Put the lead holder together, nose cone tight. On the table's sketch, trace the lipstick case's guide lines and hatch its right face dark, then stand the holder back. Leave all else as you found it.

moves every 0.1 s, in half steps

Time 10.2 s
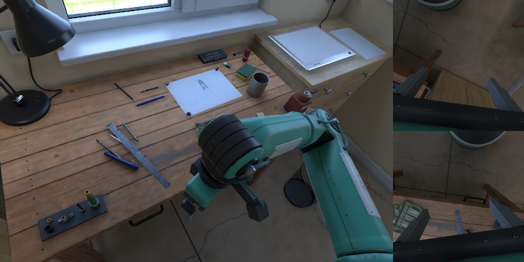C553 R524621293500600501435500424110e596606335 L430625207500600500435500424110e416610124

R502498499 L502498499
E490497
E465490
E431480
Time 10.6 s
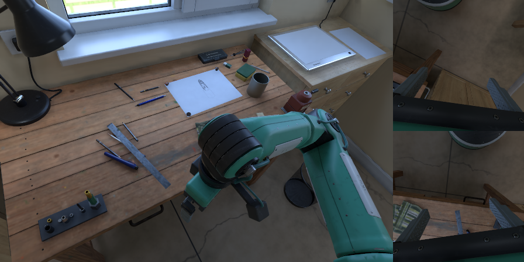C553 R524621293500600500435500424110e596606335 L430625207500600500435500424110e416610124

E402472
E387468
E391469
E414475
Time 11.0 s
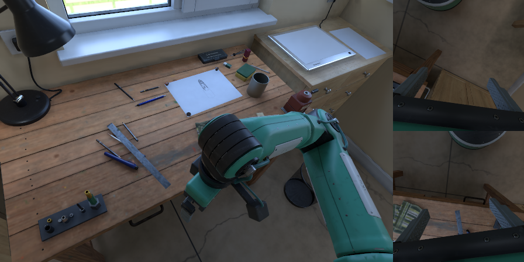C553 R524621293500600500435500424110e596606335 L430625207500600500435500424110e416610124

E448485
hold
hold
hold
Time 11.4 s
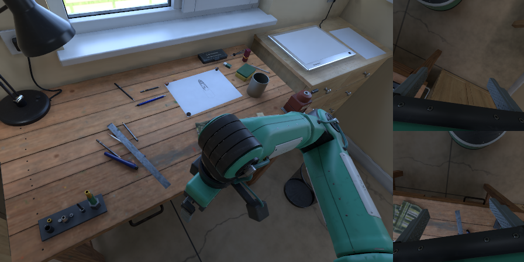C553 R524621293500600500435500424110e596606335 L430625207500600500435500424110e416610124

hold
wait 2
B501499499
B507495493
B516487484
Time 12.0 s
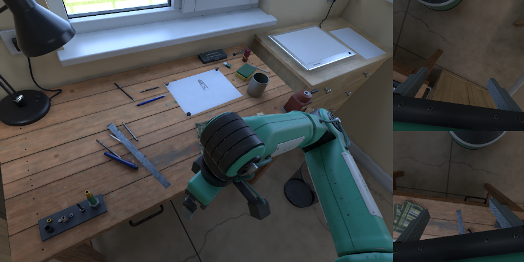C553 R525620295500600501434501425110e597606336 L430625210500600501434500425110e415610126

B526479475
B534472467
B541466460
B546462455
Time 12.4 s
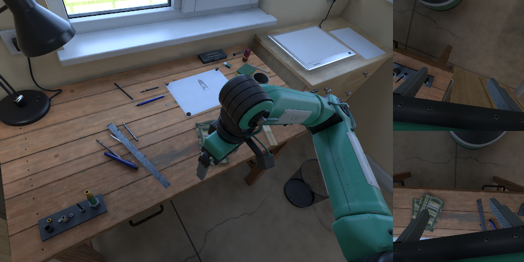C553 R535621320500600501426501433110e609606350 L431625245500600500426500433110e408610159

B549459451
B548459451
B546461453
B544463455
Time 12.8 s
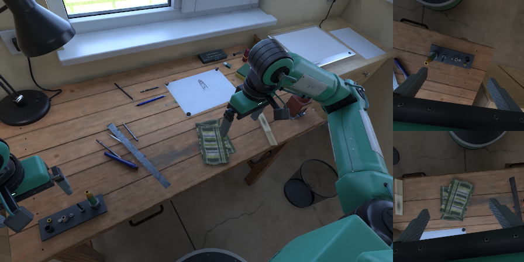C553 R552621350500600500417500444110e630606369 L439625291500600500417500444110e404610208

B539468461
B531475470
B522482478
B512490488
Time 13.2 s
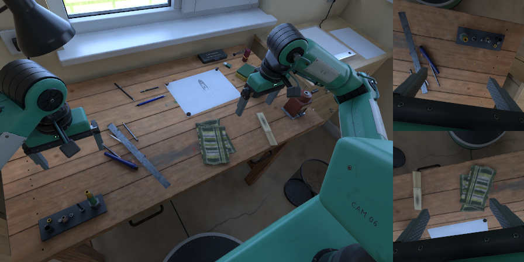C553 R564621366500600500413500451110e645605380 L447625317500600500413500451110e405610242

hold
hold
hold
hold
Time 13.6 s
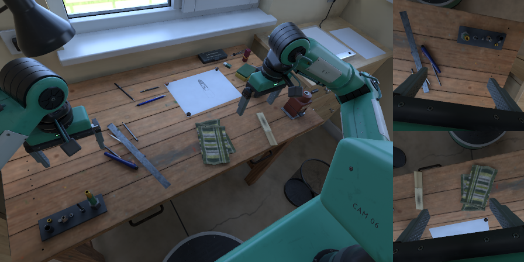C553 R564621366500600501413500451110e647605381 L447625317500600500413500451110e405610244

hold
hold
hold
E502500
E516503
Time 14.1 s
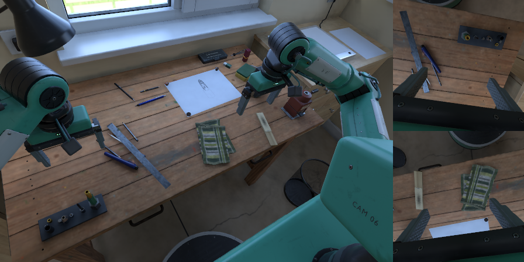C553 R564621366500600500413500451110e646606381 L447625317500600500413500451110e405610244

E542508
E575515
E607521
E632526
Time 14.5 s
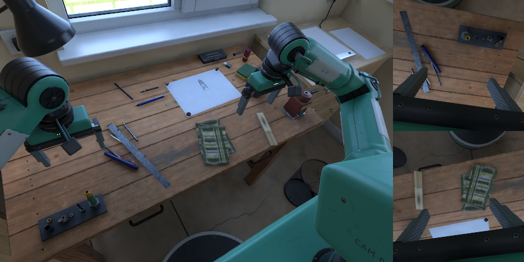C553 R564621366500600500413500451110e646606381 L447625317500600500413500451110e405610244

E644529
E644529
E632527
E608522
